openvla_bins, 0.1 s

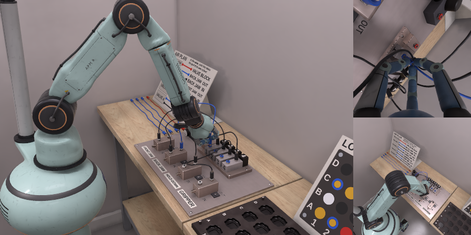R 127 78 1352, 38 42 82, 58 -80 15, 8, tips 0 -14 146, 10 7 148, -9 6 147. Camera 755, -2 -90 -44

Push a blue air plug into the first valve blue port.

127 128 129 128 128 128 0 128 128 128 128 128 128 129 127 128
